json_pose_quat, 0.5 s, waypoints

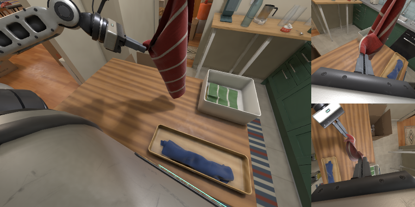R 462 136 1322, 26 33 -91, 93 18 33, 2. L 415 261 1152, 58 -63 -51, -73 -69 2, 2. Base. Head 29 54. Camera 104 35 1339, 51 28 -81, 48 -88 0
{"right": {"position": [0.462, 0.136, 1.322], "rotation": [0.001, 0.606, 0.767, 0.213], "gripper": 0.002}, "left": {"position": [0.415, 0.261, 1.152], "rotation": [0.204, 0.799, -0.339, 0.452], "gripper": 0.002}, "base": [0.000, 0.000, 0.000], "head": [0.500, 0.948]}

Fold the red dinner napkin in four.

{"right": {"position": [0.462, 0.137, 1.325], "rotation": [0.033, 0.597, 0.782, 0.175], "gripper": 0.000}, "left": {"position": [0.412, 0.256, 1.142], "rotation": [0.239, 0.751, -0.355, 0.504], "gripper": 0.028}}
